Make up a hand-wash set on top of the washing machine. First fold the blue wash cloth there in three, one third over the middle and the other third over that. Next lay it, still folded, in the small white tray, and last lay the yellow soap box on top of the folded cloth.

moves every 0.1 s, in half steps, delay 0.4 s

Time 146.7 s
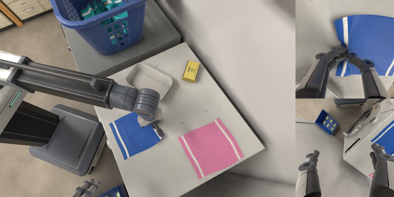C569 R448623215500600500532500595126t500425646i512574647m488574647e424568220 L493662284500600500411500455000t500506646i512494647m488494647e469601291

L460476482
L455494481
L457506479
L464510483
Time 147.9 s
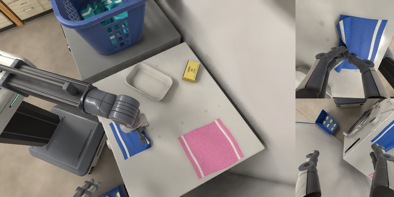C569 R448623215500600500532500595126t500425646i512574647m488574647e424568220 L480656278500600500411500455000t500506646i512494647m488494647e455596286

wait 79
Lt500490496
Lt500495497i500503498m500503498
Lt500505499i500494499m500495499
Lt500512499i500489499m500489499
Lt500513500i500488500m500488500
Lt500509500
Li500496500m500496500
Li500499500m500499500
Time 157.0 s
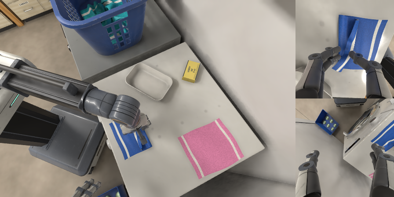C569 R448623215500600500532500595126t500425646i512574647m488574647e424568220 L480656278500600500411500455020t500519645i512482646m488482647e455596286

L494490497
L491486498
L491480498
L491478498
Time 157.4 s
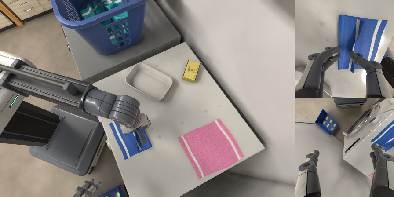C569 R448623215500600500532500595126t500425646i512574647m488574647e424568220 L480656278500600500411500455020t500519645i512482646m488482647e455596286

L493480499
L494486500
hold
hold
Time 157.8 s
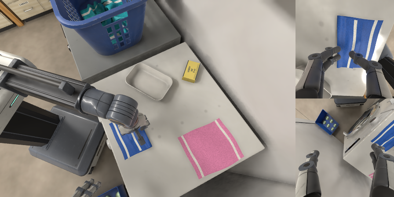C569 R448623215500600500532500595126t500425646i512574647m488574647e424568220 L479653277500600500411500455020t500519645i512482646m488482647e454594285

hold
L494498497500522500500
L490498496500546500500
L485498492500572500500
L483500492500588500500
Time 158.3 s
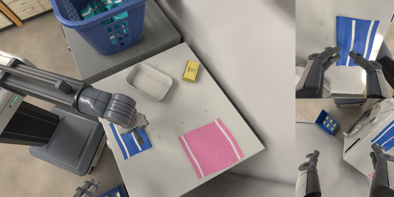C569 R448623215500600500532500595126t500425646i512574647m488574647e424568220 L478651277500600500411500455020t500519645i512482646m488482647e454592285

L481500491500596500500
L481500491500598500500
L481498491500598500500
L481498491500600500500
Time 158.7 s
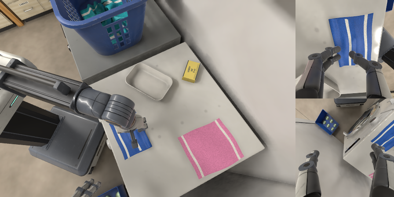C569 R448623215500600500532500595126t500425646i512574647m488574647e424568220 L476652276500600500402500482020t500519645i512482646m488482647e452592284

L481498491500600500500
L481498491500598500500
L480500492500598500500
L480500492499598501500
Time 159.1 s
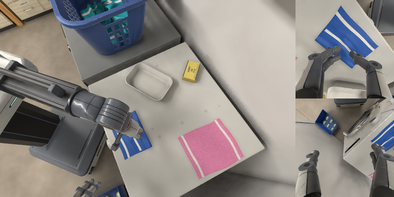C569 R448623215500600500532500595126t500425646i512574647m488574647e424568220 L473652274500600500412500548020t500519645i512482646m488482647e449593283

L481500491499600501500
L481498491500600500500
L481498491500600500500
L481498491500598500500
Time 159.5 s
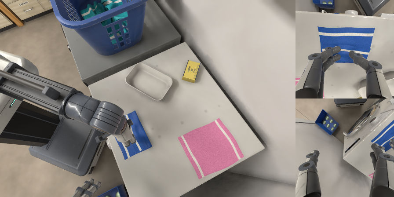C569 R448623215500600500532500595126t500425646i512574647m488574647e424568220 L470652272500600500464500593020t500519645i512482646m488482647e446593282

L481498491500598500500
L481500491500594500500
L484498494500578500500
L488498495500556500500
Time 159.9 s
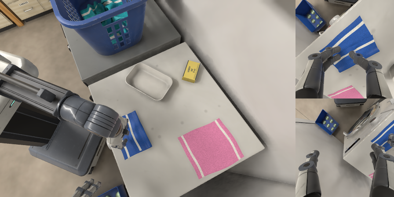C569 R448623215500600500532500595126t500425646i512574647m488574647e424568220 L466653270500600500533501595020t500519645i512482646m488482647e443593280

L494498497500530500500
L497498500
hold
hold
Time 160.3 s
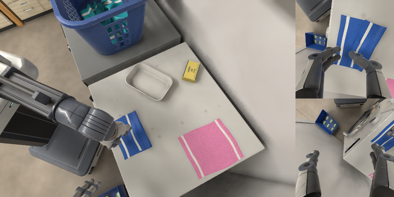C569 R448623215500600500532500595126t500425646i512574647m488574647e424568220 L463653268499600500582501557020t500519645i512482646m488482647e440594279

L496502502
L494510503
L493520505500502500500
L493524505
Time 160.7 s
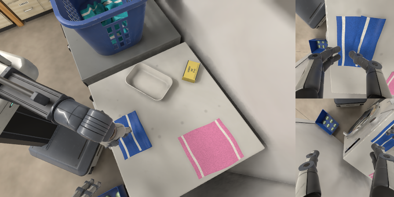C569 R448623215500600500532500595126t500425646i512574647m488574647e424568220 L462653268499600500589501545020t500519645i512482646m488482647e439594278

L493526505500502500500
L494526503
L496522502
L496514502
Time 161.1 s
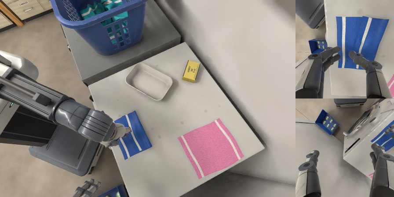C569 R448623215500600500532500595126t500425646i512574647m488574647e424568220 L461656268499600500590501544020t500519645i512482646m488482647e439596279

L497506500
hold
hold
Lt500496500i500504500m500504500
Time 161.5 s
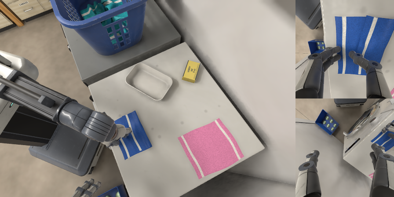C569 R448623215500600500532500595126t500425646i512574647m488574647e424568220 L461662269499600500590501544020t500519645i512482646m488482647e438601279

hold
L499502501t500496500i500504500m500504500
Lt500496500i500504500m500504500
Li500504500m500504500
Lt500496501i500504501m500504501
Lt500497501i500504501m500504501
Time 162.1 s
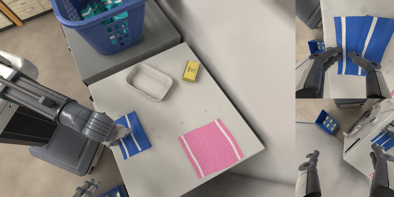C569 R448623215500600500532500595126t500425646i512574647m488574647e424568220 L461662269499600500590501544014t500516645i512485646m488485646e438601279

Lt500496500i500504500m500504500
L497504500t500495500i500505500m500505500
Lt500495500i500505500m500505500
Lt500496500i500505500m500504500
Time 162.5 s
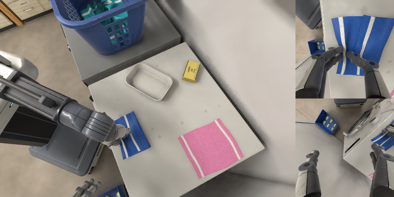C569 R448623215500600500532500595126t500425646i512574647m488574647e424568220 L461662269499600500590501544006t500512645i512490646m488490646e438601279

Lt500501500i500505500m500505500
L500504500t500497499i500502499m500502499
L501502501t500493498i500505498m500505498
Lt500490496i500506497m500506497
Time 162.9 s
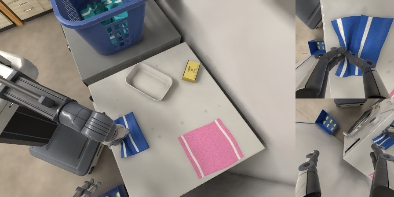C569 R448623215500600500532500595126t500425646i512574647m488574647e424568220 L461662269499600500590501544000t500508646i512494647m488494647e438601279

L499502501t500490496i500507497m500507497
hold
hold
hold
L501490501
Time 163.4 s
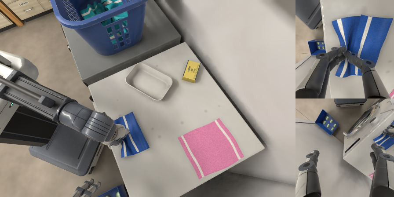C569 R448623215500600500532500595126t500425646i512574647m488574647e424568220 L461662269499600500590501544000t500507646i512495647m488495647e438601279

L504480504
L510468507
L516462509
L526466513
L536476517
L539492519
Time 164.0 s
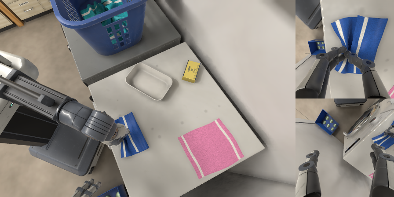C569 R448623215500600500532500595126t500425646i512574647m488574647e424568220 L462660269499600500590501544000t500507646i512495647m488495647e438600279

L539504519
L529510516
L519508512
L509504505
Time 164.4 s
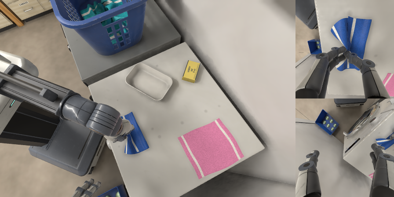C569 R448623215500600500532500595126t500425646i512574647m488574647e424568220 L468654272499600500590501544000t500507646i512495647m488495647e443595281

hold
hold
hold
hold
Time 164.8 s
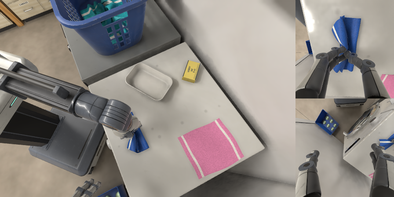C569 R448623215500600500532500595126t500425646i512574647m488574647e424568220 L473656275499600500590501544000t500507646i512495647m488495647e450596284

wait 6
L499496501500492500500
L501494501500484500500
L503494503500478500500
L503496503500480500500
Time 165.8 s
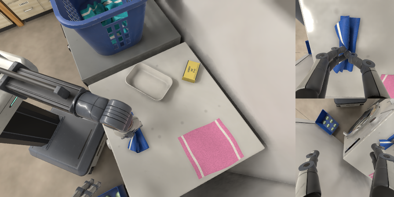C569 R448623215500600500532500595126t500425646i512574647m488574647e424568220 L474656275499600500590501544000t500507646i512495647m488495647e450596284

L500496503500486500500
hold
hold
hold
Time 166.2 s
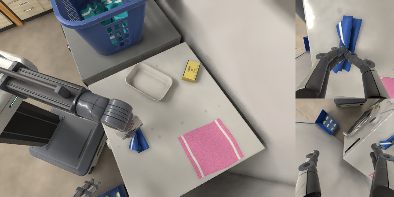C569 R448623215500600500532500595126t500425646i512574647m488574647e424568220 L474656275499600500584501554000t500507646i512495647m488495647e451596284

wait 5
Lt500493496i500506497m500505497
Lt500500498i500499498m500498498
Lt500509499i500491499m500490499
Lt500511500i500488500m500488500
Lt500511501i500489501m500489501
Lt500505501m500494501
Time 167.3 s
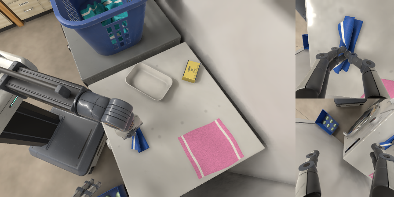C569 R448623215500600500532500595126t500425646i512574647m488574647e424568220 L474656275499600500582501557000t500507646i512495647m488495647e451596284

hold
hold
hold
hold
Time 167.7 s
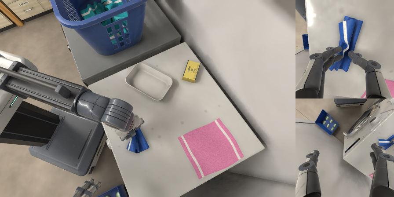C569 R448623215500600500532500595126t500425646i512574647m488574647e424568220 L474656275499600500582501557017t500518645i512484647m488484646e451596284

hold
L500494500
L503488503
L504482504
L506478505
L504478504
L503482503
hold
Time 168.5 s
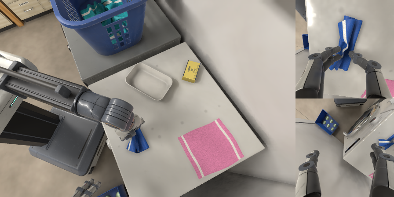C569 R448623215500600500532500595126t500425646i512574647m488574647e424568220 L475655275499600500582501557019t500519646i512482647m488483647e451595284

hold
hold
L491496498500472500500t500498499i500502499m500501499
L480494495501442499500t500494498i500504499m500504499
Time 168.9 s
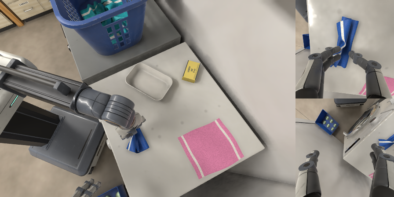C569 R448623215500600500532500595126t500425646i512574647m488574647e424568220 L476652276499600500582501557019t500519646i512482647m488483647e453592285

L469494493501416499500t500498500i500501500m500501500
L464496492499402499500t500497499i500502499m500503499
L466500493499400499500t500500501i500501501m500501501
L469504493500408500500t500499500i500501500m500501500
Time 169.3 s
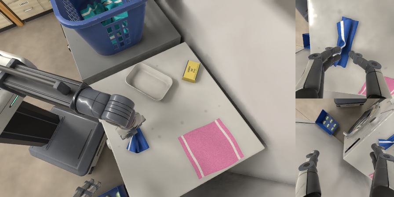C569 R448623215500600500532500595126t500425646i512574647m488574647e424568220 L476651276499600500578501562019t500518646i512482647m488483647e452592285

L477512495500432500500t500496498i500503499m500503499
L487518499500458500500t500501500i500501500m500501500
L496522502500482500500t500501501m500500501
L502524504m500499501
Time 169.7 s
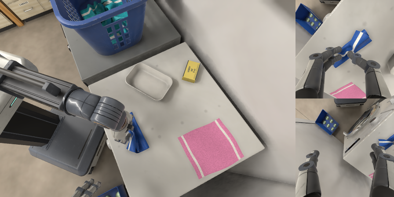C569 R448623215500600500532500595126t500425646i512574647m488574647e424568220 L470651274500600499526501597012t500515645i512485646m488486646e446592284

L506520505t500501501
L507516507
L506506505
hold
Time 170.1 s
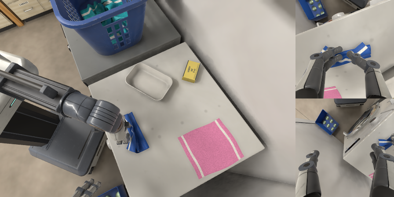C569 R448623215500600500532500595126t500425646i512574647m488574647e424568220 L467655274500600500491500600011t500514645i512486646m488487646e443595283

hold
L497498500
L497498500500498500500t500504500i500496500m500496500
L501498501500494500500t500512500i500488500m500487500
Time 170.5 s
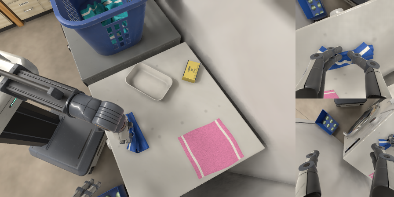C569 R448623215500600500532500595126t500425646i512574647m488574647e424568220 L468659275500600500491500600012t500515646i512486646m488486647e445599284

L504498504500490500500t500520500i500480500m500480500
L507498504500488500500t500525500i500475500m500475500
L507498504500488500500t500520500i500479500m500479500
L506498503500488500500
L506498503500490500500
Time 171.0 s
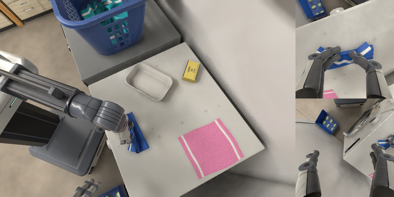C569 R448623215500600500532500595126t500425646i512574647m488574647e424568220 L469659275500600500489500599026t500522646i512479646m488479647e445599284

L504498501500490500500
L506498503500492500500
L506498503499494499500
L506496503499494499500
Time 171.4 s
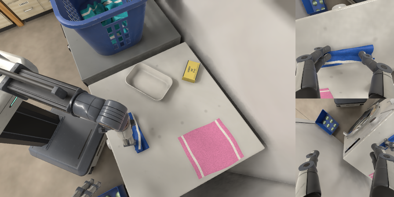C569 R448623215500600500532500595126t500425646i512574647m488574647e424568220 L471659275500600500480500598071t500545646i512456647m488456647e447599285

L503498503500494500500
L504498501500494500500
hold
L503496500500496500500
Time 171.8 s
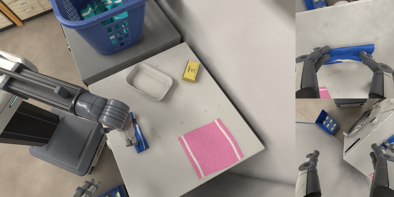C569 R448623215500600500532500595126t500425646i512574647m488574647e424568220 L472659276500600499475501597073t500546646i512455647m488455647e448599285

L503496503501496499500
L504496501501496499500
L503498503500496500500
L503498500
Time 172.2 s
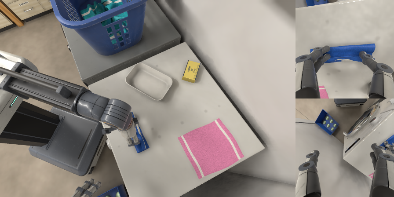C569 R448623215500600500532500595126t500425646i512574647m488574647e424568220 L473660276500600499472501596073t500546646i512455647m488455647e449599285

L503498503500496500500
L503496500
L504496501
L504496501500498500500
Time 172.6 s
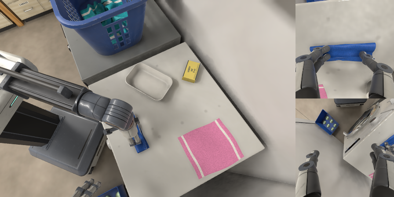C569 R448623215500600500532500595126t500425646i512574647m488574647e424568220 L474660276500600500469500595073t500546646i512455647m488455647e450599285

hold
hold
hold
L500498503t500509500i500491500m500492500
